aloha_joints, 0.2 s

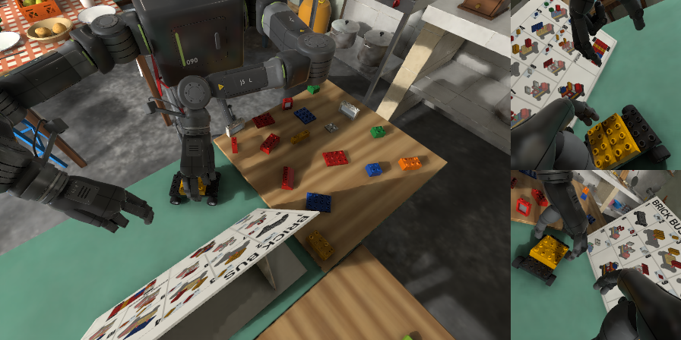R joints 90 68 -68 92 108 -74 -34, 511 -330 111, 0 0 -100, 54 84 0, 83, tips 15 -2 124, 24 96 126, 6 96 125, -10 40 66, -21 39 60. L joints 99 0 -89 94 56 -78 71, 464 -163 58, 1 0 -100, -89 45 -1, 77, tips 15 0 124, 24 -93 125, 7 -93 125, -10 -40 65, -22 -39 59. Torso joints 205. Base. Camera 814 -164 592, -49 23 -84, 43 90 -1
[1.726, -0.001, -1.547, 1.641, 0.978, -1.358, 1.233, 0.80, 0.015, 0.000, 0.124, 0.024, -0.093, 0.125, 0.007, -0.093, 0.125, -0.010, -0.040, 0.065, -0.022, -0.039, 0.059, 1.574, 1.187, -1.180, 1.606, 1.886, -1.296, -0.596, 0.87, 0.015, -0.002, 0.124, 0.024, 0.096, 0.126, 0.006, 0.096, 0.125, -0.010, 0.040, 0.066, -0.021, 0.039, 0.060, 0.205, 0.000, 0.000, 0.000]

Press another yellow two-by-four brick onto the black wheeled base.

[1.755, -0.001, -1.512, 1.639, 1.014, -1.384, 1.213, 0.80, 0.015, -0.001, 0.124, 0.024, -0.093, 0.125, 0.007, -0.093, 0.125, -0.010, -0.040, 0.065, -0.021, -0.039, 0.059, 1.574, 1.187, -1.180, 1.607, 1.886, -1.296, -0.596, 0.87, 0.015, -0.002, 0.124, 0.024, 0.096, 0.126, 0.006, 0.095, 0.125, -0.010, 0.040, 0.066, -0.021, 0.039, 0.059, 0.205, 0.000, 0.000, 0.000]
